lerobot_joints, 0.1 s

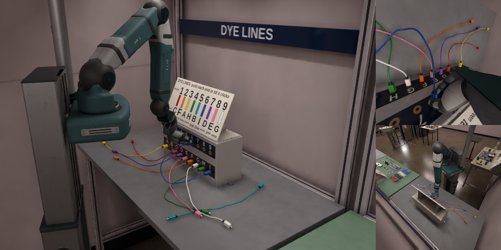R joints -41 51 135 -43 -105, 407 251 153, 84 -4 -54, -35 72 -60, 6, tips 19 33 124, 16 64 125, 6 45 63. Torso joints 878. Base. Camera 118 -1139 737, 19 92 -34, 98 -21 -1
{"j1.pos": -40.8, "j2.pos": 50.5, "j3.pos": 135.1, "j4.pos": -43.4, "j5.pos": -104.6, "grip.pos": 6, "thumb_x.pos": 18.9, "thumb_y.pos": 33.5, "thumb_z.pos": 123.9, "index_x.pos": 16.4, "index_y.pos": 63.9, "index_z.pos": 125.2, "middle_x.pos": 6.3, "middle_y.pos": 45.0, "middle_z.pos": 62.9, "t1.pos": 878.4, "forward.pos": 0.0, "left.pos": 0.0, "turn_left.pos": 0.0}

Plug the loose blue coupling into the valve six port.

{"j1.pos": -41.7, "j2.pos": 49.7, "j3.pos": 137.6, "j4.pos": -45.2, "j5.pos": -104.6, "grip.pos": 7, "thumb_x.pos": 19.5, "thumb_y.pos": 32.7, "thumb_z.pos": 123.9, "index_x.pos": 16.6, "index_y.pos": 63.9, "index_z.pos": 125.2, "middle_x.pos": 6.2, "middle_y.pos": 45.0, "middle_z.pos": 63.0, "t1.pos": 878.4, "forward.pos": -0.3, "left.pos": 0.0, "turn_left.pos": 0.0}
